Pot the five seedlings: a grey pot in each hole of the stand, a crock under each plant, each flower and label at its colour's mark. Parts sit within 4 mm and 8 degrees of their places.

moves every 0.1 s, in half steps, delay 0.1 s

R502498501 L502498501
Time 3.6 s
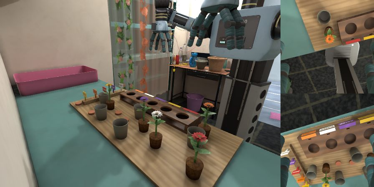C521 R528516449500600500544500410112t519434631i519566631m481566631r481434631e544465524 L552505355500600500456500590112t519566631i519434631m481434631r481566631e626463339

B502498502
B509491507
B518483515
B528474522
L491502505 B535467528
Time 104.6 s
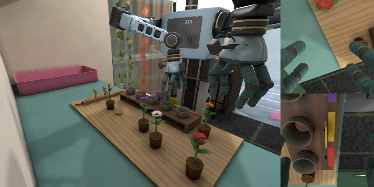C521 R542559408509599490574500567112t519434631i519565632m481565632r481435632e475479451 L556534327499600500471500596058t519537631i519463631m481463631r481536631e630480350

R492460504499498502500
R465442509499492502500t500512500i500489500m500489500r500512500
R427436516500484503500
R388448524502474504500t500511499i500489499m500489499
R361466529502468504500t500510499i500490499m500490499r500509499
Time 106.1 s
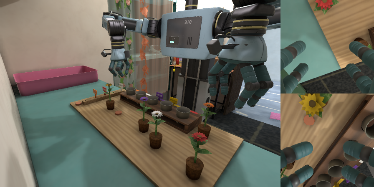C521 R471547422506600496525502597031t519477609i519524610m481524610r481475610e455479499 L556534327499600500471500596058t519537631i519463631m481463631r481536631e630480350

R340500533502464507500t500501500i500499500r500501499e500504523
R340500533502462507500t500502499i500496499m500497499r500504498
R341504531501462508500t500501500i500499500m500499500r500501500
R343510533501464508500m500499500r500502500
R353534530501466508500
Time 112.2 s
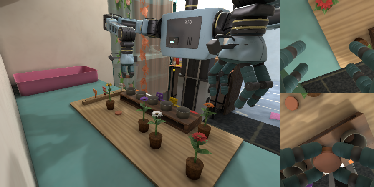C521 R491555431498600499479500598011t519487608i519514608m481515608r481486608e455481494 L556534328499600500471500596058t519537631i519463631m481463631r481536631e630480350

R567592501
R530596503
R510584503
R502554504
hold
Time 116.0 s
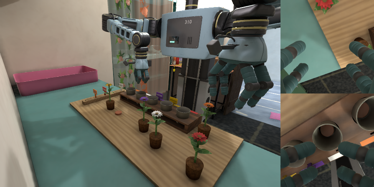C521 R503560432500600500479500598024t519479609i519520609m481520609r481480609e458481489 L557535328500600500471500596058t519537631i519463631m481463631r481536631e631479352

B465500496
R507496510 B472500497
hold
hold
hold
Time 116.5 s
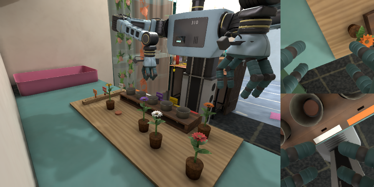C521 R512559442499600499480501598024t519479609i519520609m481520609r481480609e466482498 L565534337499600499472500596058t519537631i519463631m481463631r481536631e638479358

R494504495
hold
hold
hold
hold
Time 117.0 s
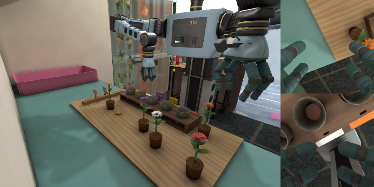C521 R512559441499600499480501598024t519479609i519520609m481520609r481480609e466481498 L565534337499600499472500596058t519537631i519463631m481463631r481536631e638479358

hold
hold
hold
hold
hold
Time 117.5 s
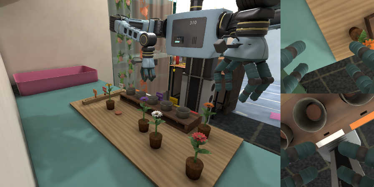C521 R511559441500600500480500598024t519479609i519520609m481520609r481480609e466482498 L564534336499600500472500596058t519537631i519463631m481463631r481536631e638479358

R499498502
hold
hold
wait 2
Rt500495507i500505507m500505507r500495507
Rt500482517i500519518m500519518r500481518
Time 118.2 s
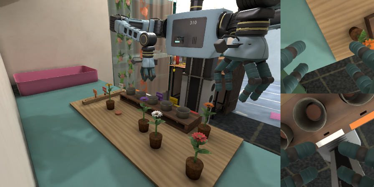C521 R511559441500600500480500598025t519479610i519520609m481520609r481480609e466481498 L564534336499600500472500596058t519537631i519463631m481463631r481536631e638479358

Rt500467521i500536522m500536522r500465522
Rt500462514i500537516m500537516r500463516
Rt500474506i500531506m500531506r500469506
hold
Rt500494500
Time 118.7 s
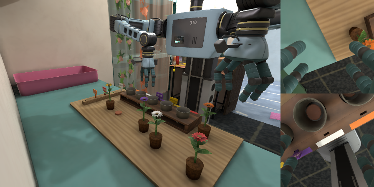C521 R511559441500600500480500598107t519438631i519561631m481561631r481439631e466481498 L564534336499600500472500596058t519537631i519463631m481463631r481536631e638479358

Ri500503500m500503500r500497500
R498500506500502500500t500504500i500493500m500493500r500507500
R477502523500516497500t500512500i500487501m500487501r500513501
R451504545498534496500m500488500r500512500
R417506573496558492500t500511500i500488500m500489500r500511500
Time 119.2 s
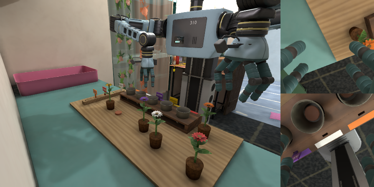C521 R508560443501600499488501599095t519444631i519556632m481556632r481444632e465482503 L564535336499600500472500596058t519537631i519463631m481463631r481536631e638479358

R394508593496574489500t500511500i500489500m500490500r500510500
R382510606497584488500t500511500i500489500m500489500r500511500
R379510609498586489500t500511500i500489500m500489500r500511500
R379510609498586489500t500511500i500489500m500489500r500511500
R382510606498584489500t500511500i500489500m500489500r500511500
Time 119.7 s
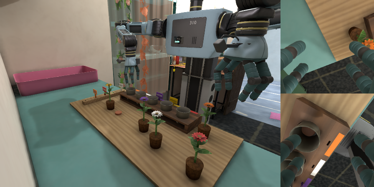C521 R485561463508599494543502590065t519460632i519541631m481542632r481458631e472488540 L564534337499600500472500596058t519537631i519463631m481463631r481536631e638479358

R398508591499572492500t500511500i500489500m500489500r500511500
R420508572500558493500t500512500i500488500m500489500r500512500
R450504545501536498500t500512500i500488500m500488500r500512500
R476502522501518498500t500513499i500487499m500487499r500513499
Rt500506499i500487499m500487499r500513499
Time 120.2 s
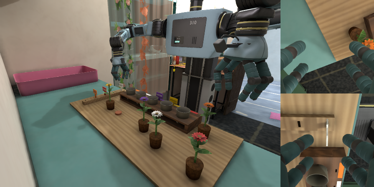C521 R469563477510599489574500567031t519478631i519525632m481526632r481474632e482491555 L564534336499600500472500596058t519537631i519463631m481463631r481536631e638479358

Rt500506500i500494500m500494500r500506500
Rt500504500i500495500m500495500r500505500
Rt500501500i500499500m500499500r500501500
Rt500504499i500492498m500492498r500508498
Rt500501500i500497500m500497500r500503500
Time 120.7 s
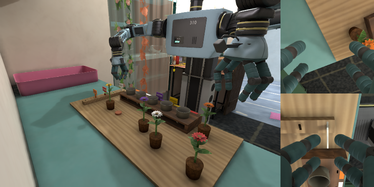C521 R469563477510599489574500567017t519483631i519517631m481517631r481483631e482491555 L564534336499600500472500596058t519537631i519463631m481463631r481536631e638479358

Rt500503500i500495499m500495499r500505499
R501498498t500499501i500501501m500501501r500499501
Rt500500501m500501500
Rt500499500
R502500501
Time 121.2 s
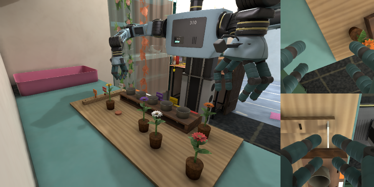C521 R469563476510599490574500567014t519485631i519515631m481515631r481485631e482491555 L564534336499600500472500596058t519537631i519463631m481463631r481536631e638479358

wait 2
R503524502
R503546502
R504562505
R502560504
R502540504
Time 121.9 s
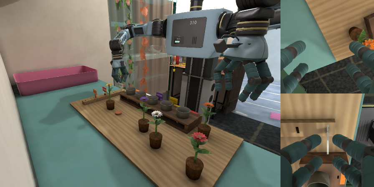C521 R469570477510599490574499567014t519485631i519515631m481515631r481485631e480491553 L564534336499600500472500596058t519537631i519463631m481463631r481536631e638479358

R502520501
hold
R502500501500500503500t500505500i500495500m500496500r500505500
hold
Rt500505500i500494500r500506500
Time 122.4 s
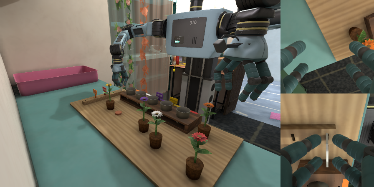C521 R469574477509599490574500567010t519487631i519513631m481514631r481486631e480491552 L564534336499600500472500596058t519537631i519463631m481463631r481536631e638479358

Rt500505500i500494500m500496501r500506500
Rt500505500i500494500m500496501r500506500
Rt500505500i500495500m500496500r500506500
Rt500500499i500499500m500494500
Rt500503498i500494497m500495498r500505498
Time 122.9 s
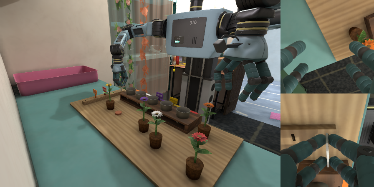C521 R469574477509599490574500567000t519492632i519508632m481510632r481493632e480491552 L564534336499600500472500596058t519537631i519463631m481463631r481536631e638479358

Rt500507497i500487494m500489495r500510495
Rt500512495i500482491m500484492r500516491
Ri500483491m500484491r500516491
Rr500516491
Ri500483491
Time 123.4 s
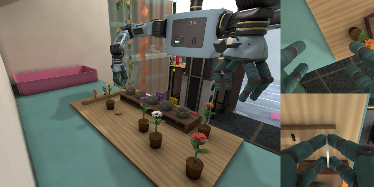C521 R469574477509599490574500567000t519493631i519507631m481508631r481494631e480491552 L564534336499600500472500596058t519537631i519463631m481463631r481536631e638479358

hold
hold
R502474501
R502446501
R502412501
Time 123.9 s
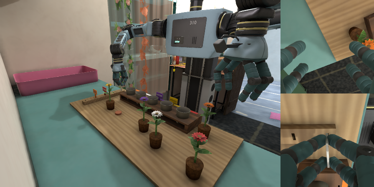C521 R469571477509599490574500567000t519493631i519507631m481508631r481494631e481491553 L564534336499600500472500596058t519537631i519463631m481463631r481536631e638479358

R507396498
R527398481
R553414457
R583440430e456476446 Le497500500
R606464410501502498500e437468417
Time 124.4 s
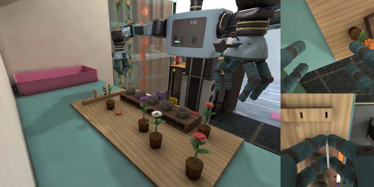C521 R476552471508599490574501567000t519493631i519507631m481508631r481494631e480489552 L564534337499600500472500596058t519537631i519463631m481463631r481536631e638479358

R619482400e429458386
R624494396e430456364
R626500397498502499500e441458342
R621504401
R603510417497502498500
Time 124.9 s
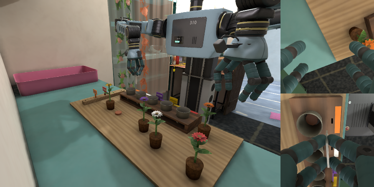C521 R500550450508599490575501566000t519493631i519507631m481508631r481494631e466480524 L564534336500600500472500596058t519537631i519463631m481463631r481536631e638480358

R579518439
R547532465
R522542487
R508536499
hold
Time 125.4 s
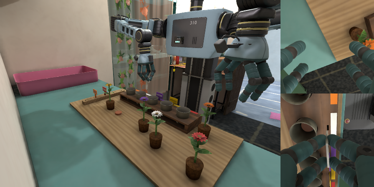C521 R510556441509599490576500565000t519493631i519507631m481508631r481494631e465482508 L564534336499600500472500596058t519537631i519463631m481463631r481536631e638480358

hold
hold
hold
R505518496
R509534494
R509542494
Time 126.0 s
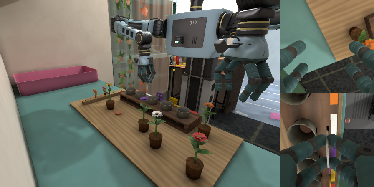C521 R511559441509599489576500565000t519493631i519507631m481508631r481494631e464483507 L564534336499600500472500596058t519537631i519463631m481463631r481536631e638480358

R507536498
R503522500
hold
hold
hold
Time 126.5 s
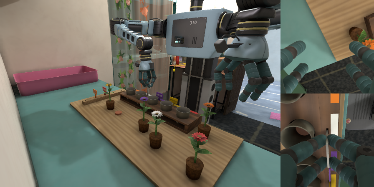C521 R512564440509599489576500565000t519493631i519506631m481508631r481495631e464485505 L564534336499600500472500596058t519537631i519463631m481463631r481536631e638480358

hold
R499486504
R500472507
R501478506e501484506
R503498502
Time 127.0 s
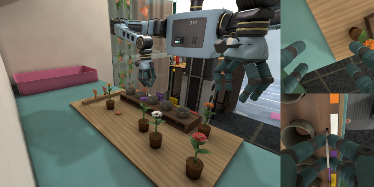C521 R512561441509599489576500565000t519493631i519507631m481508631r481495631e464484506 L564535336499600500472500596058t519537631i519463631m481463631r481536631e638480358

R503518500
R502524501
R500518503
R500510503
hold
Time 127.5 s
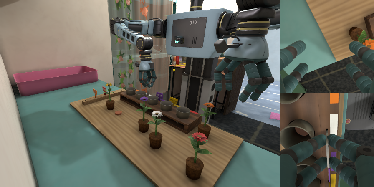C521 R512564440509599489576500565000t519493631i519507631m481508631r481495631e464485505 L564535336499600500472500596058t519537631i519463631m481463631r481536631e638479358

hold
hold
R502514501
R502528501
R502538501
